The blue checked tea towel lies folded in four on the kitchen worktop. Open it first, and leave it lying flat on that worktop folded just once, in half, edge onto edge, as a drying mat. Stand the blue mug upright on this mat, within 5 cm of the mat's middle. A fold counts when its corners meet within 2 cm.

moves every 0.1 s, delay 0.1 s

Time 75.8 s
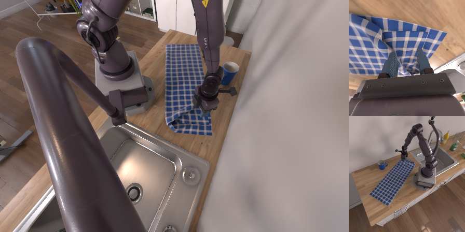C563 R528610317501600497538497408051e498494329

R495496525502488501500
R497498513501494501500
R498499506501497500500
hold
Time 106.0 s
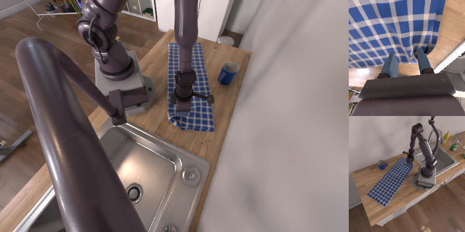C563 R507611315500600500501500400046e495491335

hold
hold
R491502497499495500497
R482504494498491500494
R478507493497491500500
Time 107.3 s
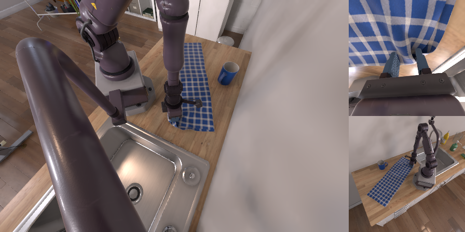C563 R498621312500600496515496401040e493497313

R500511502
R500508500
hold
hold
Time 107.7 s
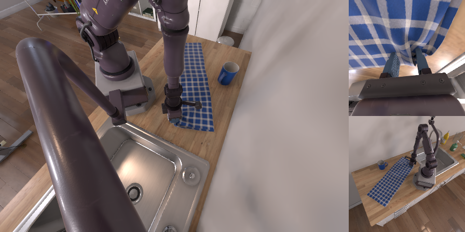C563 R498623312500600497515497401040e493500309

hold
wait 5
R500504500500500500500
R500504500501500500506
R500504499501500500500
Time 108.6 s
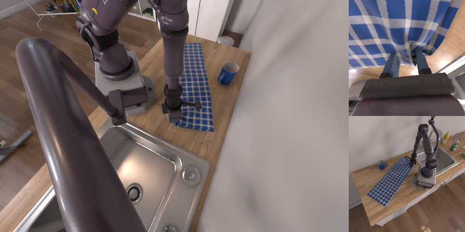C563 R498623312501600498515498401041e493500309

R500504498500501500508
R500504496
R500504495500502500509
R500504494500503500500
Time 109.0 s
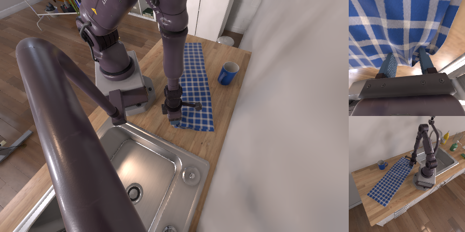C563 R498623311501600498514498401062e493500308

R500504495500504500508
R499504494500504500500
R499504494500504500508
R499504494499505501500
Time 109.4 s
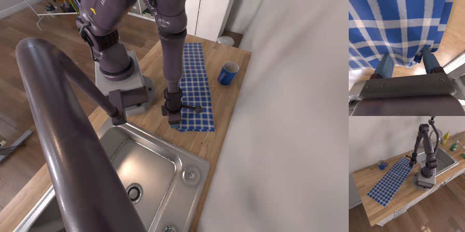C563 R498624309501600499509499400077e492500308

R499504494499505501509
R498504494499505500500
R498504494500505500508
R498504494500505501500
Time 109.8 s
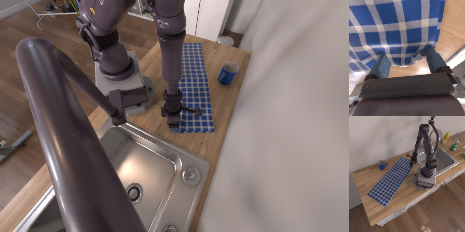C563 R497624307501600499503499400094e492500307

R498503495499505501500
R498503495499504500500
R498504496500503500500
hold
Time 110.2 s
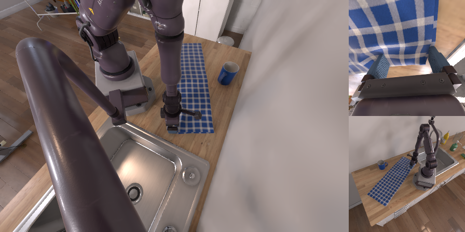C563 R497624306501600500498500400094e491500306

R499503499499501501500
hold
hold
R499499499
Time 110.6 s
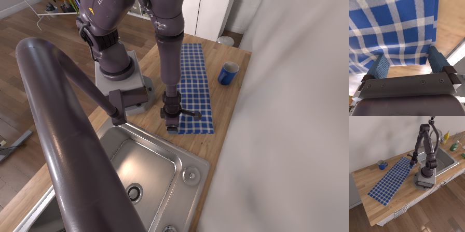C563 R497624305500600499497499400094e491500306

R499494499
R500486499
R501477499501500500500
R506471503e503477546
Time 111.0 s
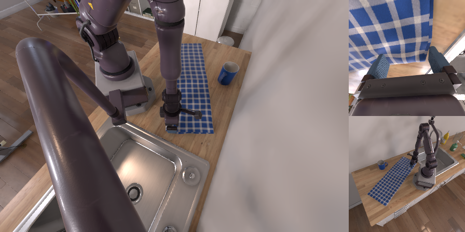C563 R497619305500600499497499400094e491497310

R511468510
R519467518
R524467524
R525469525
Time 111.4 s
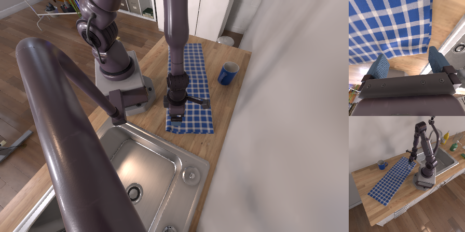C563 R502606310500600500497500400094e491488331

R523473523
R518480517
R512486512
R506493506
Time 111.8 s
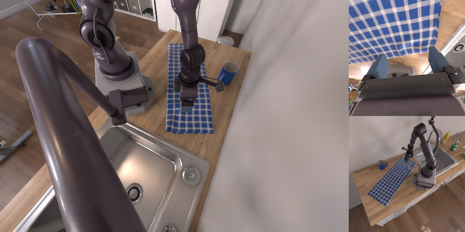C563 R511595319500600500497500400094e486483348

R503497502
hold
hold
hold
R495505495500500500490
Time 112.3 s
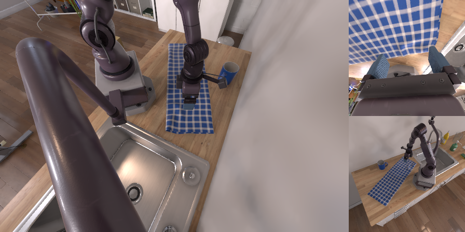C563 R512594320500600500497500400094e485482350

R489511488500500500469
R482518479
R477523473500499500475
R473526470
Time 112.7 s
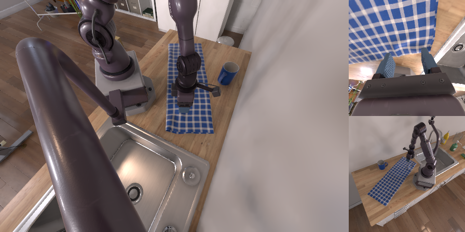C563 R507600313500600500497500400053e487484344

R472527469500499500483
R475528472
R481527478
R489525488
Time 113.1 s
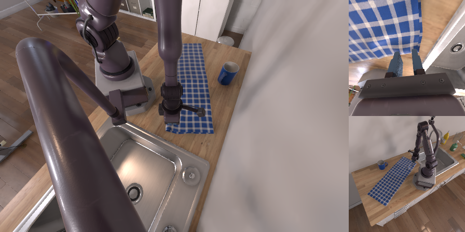C563 R496612301500600500498500400025e490490323

R496522495
R499517499
R500514500
R500512500
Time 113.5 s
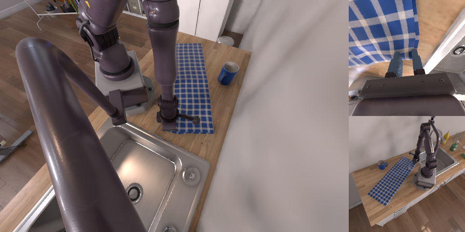C563 R494620299500600500498500400025e489497308

R500510500
R500506500
R500501500500500500497
R500493500500500500490
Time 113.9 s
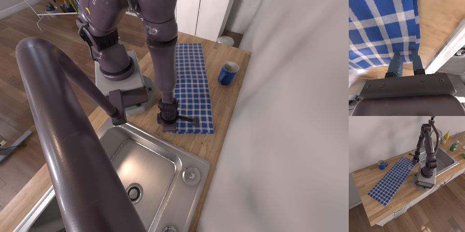C563 R494623299500600500498500400025e489500304

R500483500500500500505
R500477500500500500510e505481532
R500478501
R501487500
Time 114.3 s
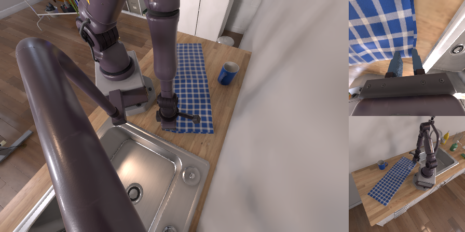C563 R494616299500600500498500400025e490495311

R500496500
hold
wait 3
R506496505500497500504
R514491512500494500513
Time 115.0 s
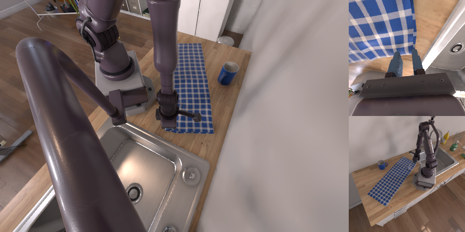C563 R494614299500600500498500400025e490492316

R523485521500491500500
R529481526500488500510
R533479530500486500500
R534478532500485500510
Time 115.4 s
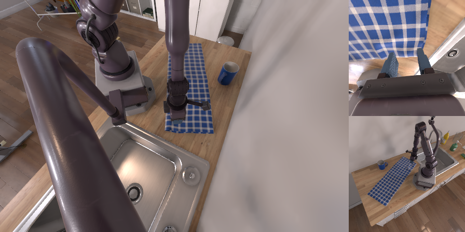C563 R503608307500600500511500401048e493489331

R535477533500485500500
R536478533500485500509
R536480533500485500500
R536483534500485500507
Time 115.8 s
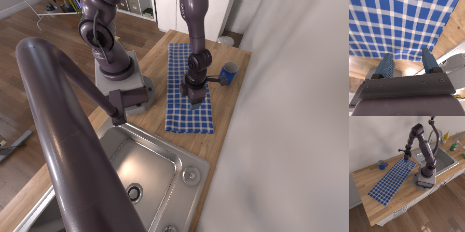C563 R518599321500600500532500405067e490486349

R538486535500485500500e500504523
R539490535501484500505e505508521
R538495535501483500500
R539498536500483499505
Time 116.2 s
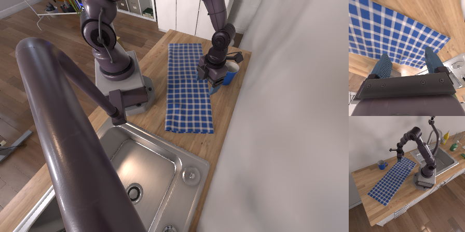C563 R534592336500600500553500415079e490487359

R539500536500484499500
R539501536500484500504
R539501536500484500500
R539501536501484499504
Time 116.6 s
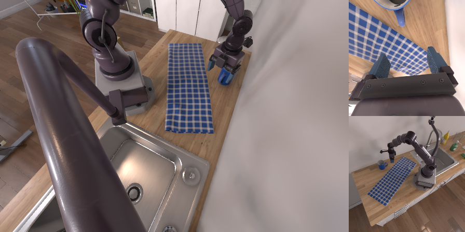C563 R550592351500600500572500431088e495494365

R537501534501484499500
R534501531500485500500
R526501523500489500500
R517501516501493499500
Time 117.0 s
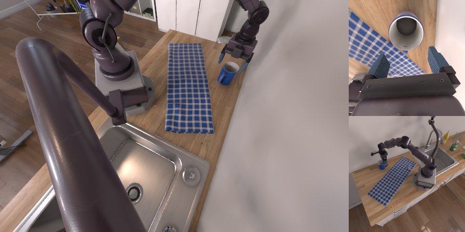C563 R566592366500600500586500449092e502504368

R509501508
R504501503500499500500
R502500500
hold
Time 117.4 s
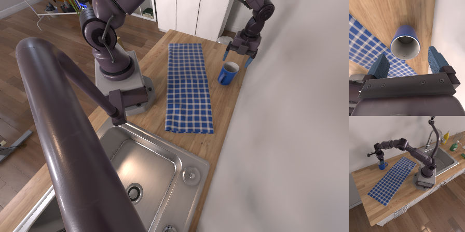C563 R571593370500600500589500455092e505508369

hold
hold
R499508500
R498517501e503508505
R498524501
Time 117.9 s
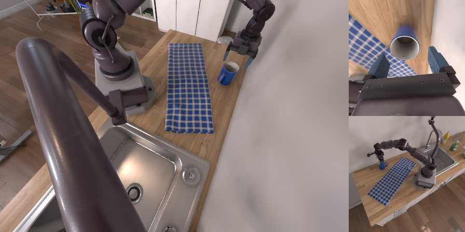C563 R571594370500600500589500455092e505509369

R499526500
R500526499
R500525500
R500523501
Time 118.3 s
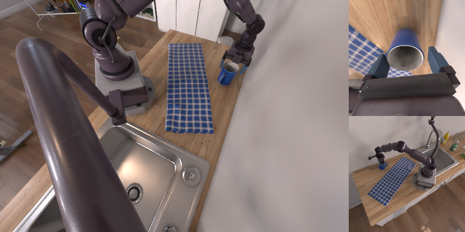C563 R570604370500600500589500455092e508515370

R500519500
R500510500
R500503500
hold
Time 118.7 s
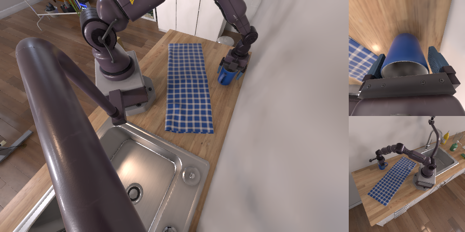C563 R570612370500600500589500455092e510519370

R500500500500500500472
hold
hold
hold
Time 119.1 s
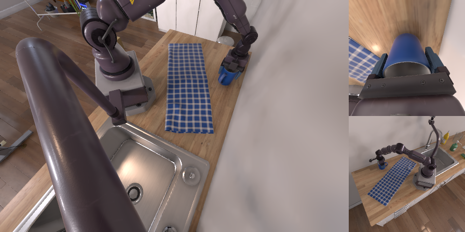C563 R570612370500600500589500455079e510519370

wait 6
R500499500
R500494500
R500488500
R501482500
R500479500
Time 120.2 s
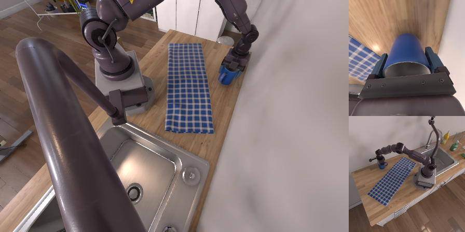C563 R570610370500600500589500455079e509518370

R500481500
R500486500
R500492500
hold
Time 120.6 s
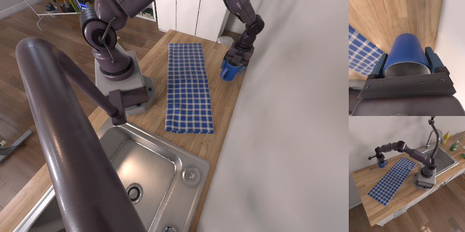C563 R570603370500600500589500455079e507514370

hold
R491499500
R481499501
R469499503e483478508
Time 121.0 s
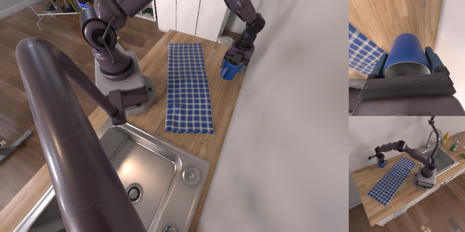C563 R569602370500600500589500455079e506512370

R459499503e479474509
R452499503
R449499503
R448499503
